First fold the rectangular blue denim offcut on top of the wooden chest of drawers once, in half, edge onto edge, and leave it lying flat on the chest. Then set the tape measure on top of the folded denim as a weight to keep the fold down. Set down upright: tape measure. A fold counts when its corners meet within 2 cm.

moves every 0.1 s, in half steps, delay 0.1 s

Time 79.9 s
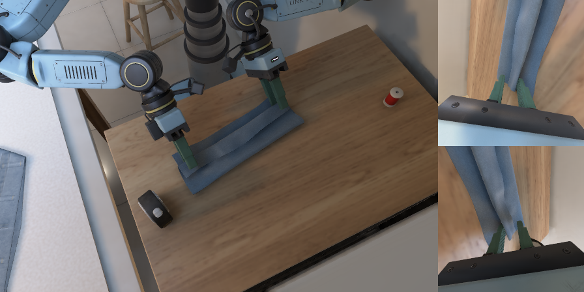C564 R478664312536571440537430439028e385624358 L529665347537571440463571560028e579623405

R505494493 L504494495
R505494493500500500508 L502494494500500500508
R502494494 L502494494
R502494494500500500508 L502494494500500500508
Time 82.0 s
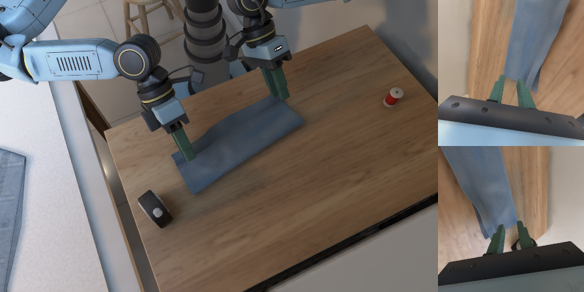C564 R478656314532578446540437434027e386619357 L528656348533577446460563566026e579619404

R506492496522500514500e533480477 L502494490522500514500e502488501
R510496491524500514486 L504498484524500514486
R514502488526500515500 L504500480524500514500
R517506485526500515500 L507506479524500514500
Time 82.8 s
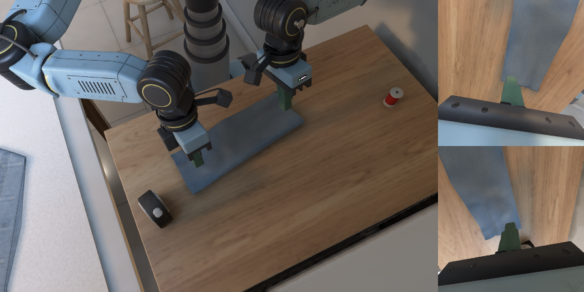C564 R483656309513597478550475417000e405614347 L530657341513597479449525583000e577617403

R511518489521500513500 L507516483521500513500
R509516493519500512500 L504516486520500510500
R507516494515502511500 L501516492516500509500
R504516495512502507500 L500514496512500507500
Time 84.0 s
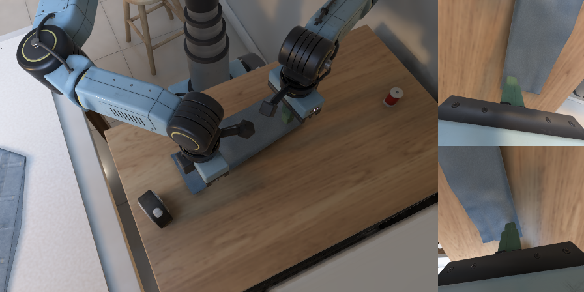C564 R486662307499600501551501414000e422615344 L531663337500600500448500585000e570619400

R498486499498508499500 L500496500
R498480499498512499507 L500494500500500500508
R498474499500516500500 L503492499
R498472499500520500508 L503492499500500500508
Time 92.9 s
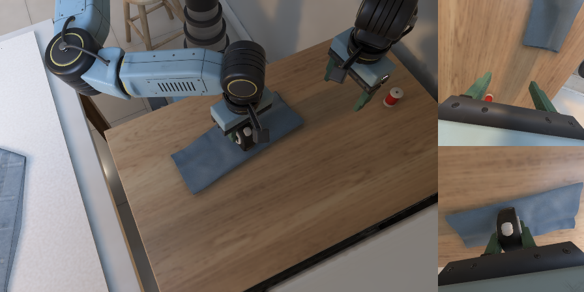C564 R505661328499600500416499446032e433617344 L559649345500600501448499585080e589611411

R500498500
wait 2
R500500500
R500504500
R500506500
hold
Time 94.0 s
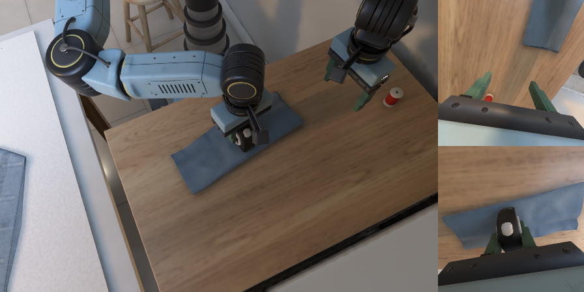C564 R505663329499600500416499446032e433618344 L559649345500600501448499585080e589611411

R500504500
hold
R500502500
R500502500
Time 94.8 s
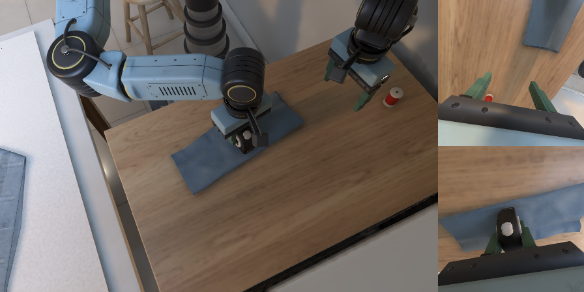C564 R505665328499600500416499446032e433619345 L559649345500600501448499585080e589611411

R500502500
R500504500
R500504500
R500504500
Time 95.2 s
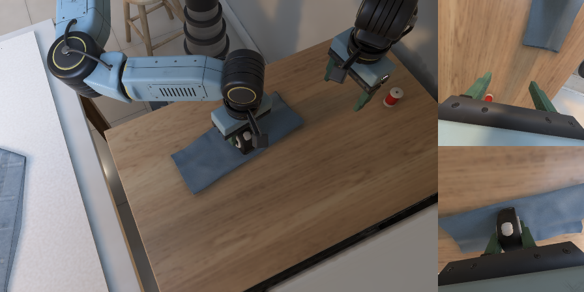C564 R505666328499600500416499446032e433619345 L559649345500600501448499585080e589611411

R500498500
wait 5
R500500500500500500514
R500500500500500500508
hold
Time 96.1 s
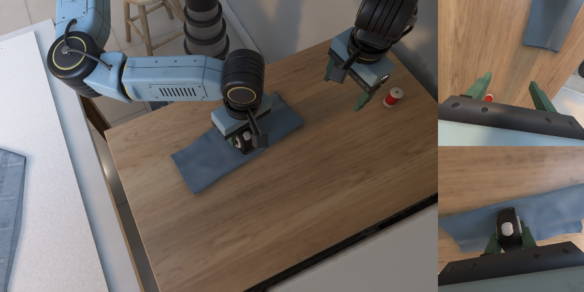C564 R505666328499600500416499446040e433619345 L559649345500600501448499585080e589611411

hold
R500500500500500500515
hold
hold
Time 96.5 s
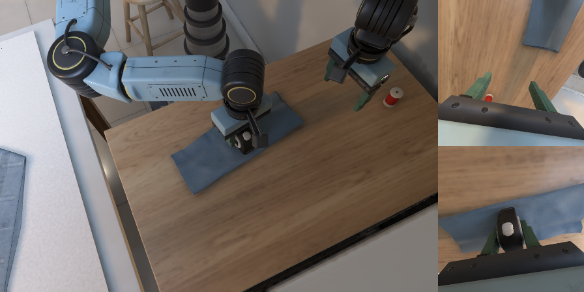C564 R505666328499600500416499446048e433619345 L559649345500600501448499585080e589611411

hold
R500498500500500500510
R500494500
R500486500500500500510
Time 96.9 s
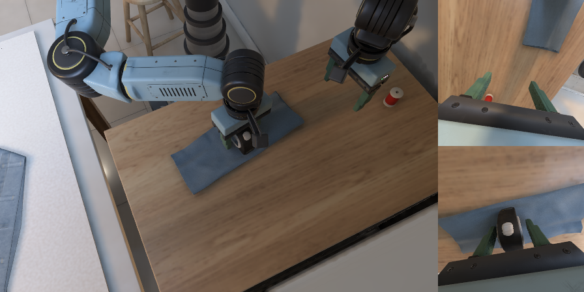C564 R505665328499600500416499446065e433619345 L559649345500600501448499585080e589611411

R500478500
R500470500500500500510
R498464499
R498458499
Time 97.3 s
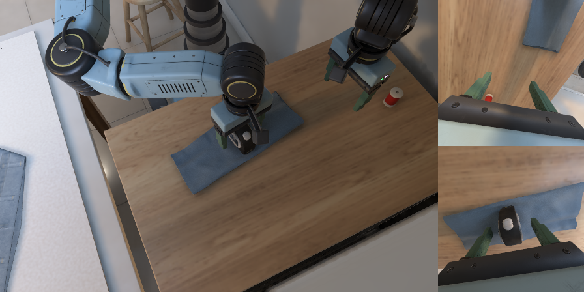C564 R505661328499600500416499446085e433617344 L559649345500600501448499585080e589611411

R498456499
R498456499e499462497
R494460498
R489460495e490462498
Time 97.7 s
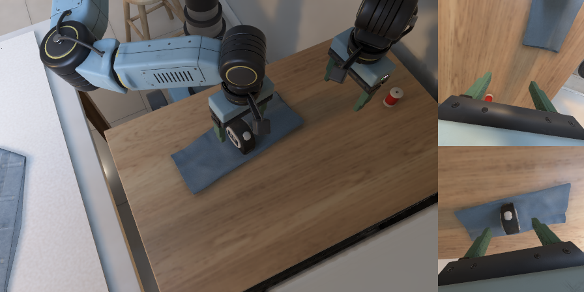C564 R504652328499600500416499446085e433611344 L559649345500600501448499585080e589611411

R485464494e486460498 Le502502501
R480466490
R477470488
R471474486
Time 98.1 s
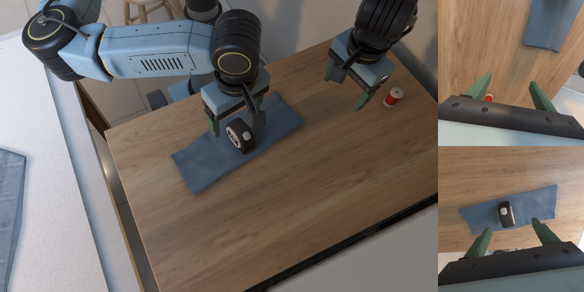C564 R501644327499600500416499446085e430604344 L560650345500600501448499585080e589611411

R466480484e469480502
R460484481e464472504
R456486480
R454490481
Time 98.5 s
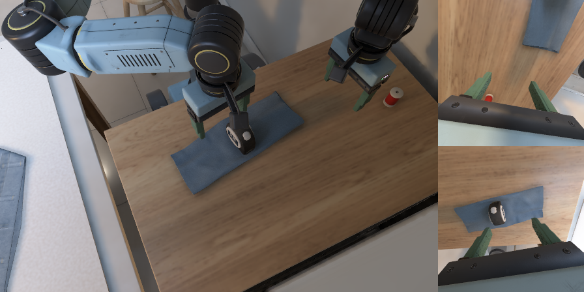C564 R494639323499600500416500446085e424599344 L559649345500600501448499585080e589611411

R455492479
R456498480
R463500480
R470500483
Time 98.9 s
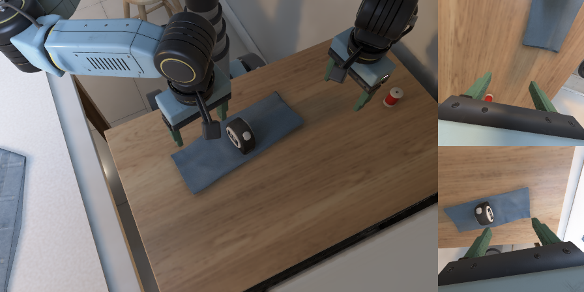C564 R484637319499600500416500446085e417599345 L559649345500600501448499585080e589611411

R479500489
R488500493
hold
hold
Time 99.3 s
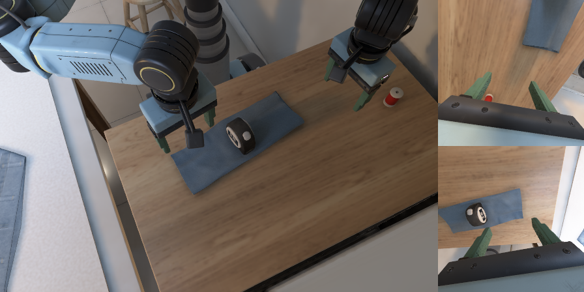C564 R479637316499600500416500446085e413599345 L559649345500600501448499585080e589611411

hold
hold
hold
hold
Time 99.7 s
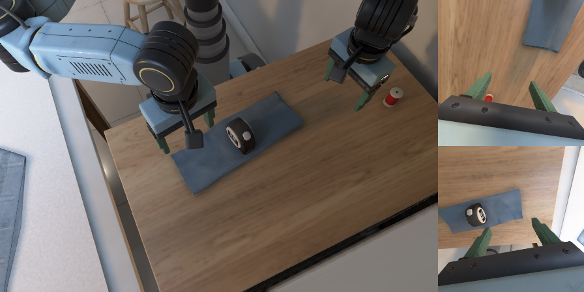C564 R479637316499600500416499446085e413599345 L559649345500600501448499585080e589611411

hold
hold
hold
hold
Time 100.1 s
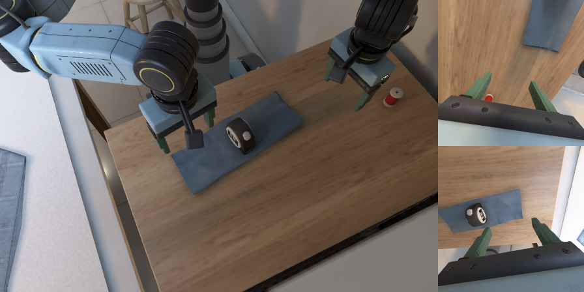C564 R479637316499600500416499446085e413599345 L559649345500600501448499585080e589611411

done
